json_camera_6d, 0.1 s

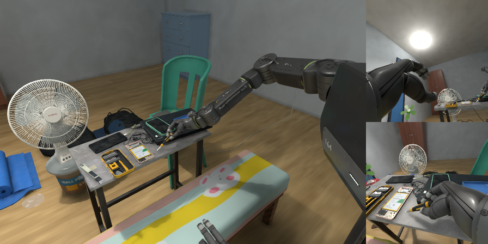R -55 62 981, -62 79 3, -51 -43 75, 7, tips 12 30 104, 20 49 105, 5 49 105, -9 36 47, -18 35 42. L 60 260 531, -44 -27 86, 43 77 46, 40, tips 13 -13 104, 20 -66 105, 5 -66 105, -9 -34 56, -18 -33 50. Camera 602, 0 -87 -50
{"right": {"position": [-0.055, 0.062, 0.981], "rotation": [-0.598, -0.445, -0.666, -0.512, -0.427, 0.745], "gripper": 0.007, "thumb": [0.012, 0.030, 0.104], "index": [0.020, 0.049, 0.105], "middle": [0.005, 0.049, 0.105], "ring": [-0.009, 0.036, 0.047], "little": [-0.018, 0.035, 0.042]}, "left": {"position": [0.060, 0.260, 0.531], "rotation": [0.789, -0.573, 0.222, 0.431, 0.774, 0.464], "gripper": 0.040, "thumb": [0.013, -0.013, 0.104], "index": [0.020, -0.066, 0.105], "middle": [0.005, -0.066, 0.105], "ring": [-0.009, -0.034, 0.056], "little": [-0.018, -0.033, 0.050]}}

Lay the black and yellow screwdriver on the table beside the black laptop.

{"right": {"position": [-0.051, 0.067, 0.986], "rotation": [-0.650, -0.371, -0.663, -0.513, -0.430, 0.743], "gripper": 0.000, "thumb": [0.013, 0.034, 0.103], "index": [0.019, 0.046, 0.104], "middle": [0.005, 0.047, 0.104], "ring": [-0.009, 0.036, 0.047], "little": [-0.018, 0.035, 0.042]}, "left": {"position": [0.060, 0.261, 0.531], "rotation": [0.789, -0.573, 0.222, 0.431, 0.774, 0.463], "gripper": 0.040, "thumb": [0.013, -0.013, 0.104], "index": [0.020, -0.066, 0.105], "middle": [0.005, -0.066, 0.105], "ring": [-0.009, -0.034, 0.055], "little": [-0.018, -0.033, 0.050]}}
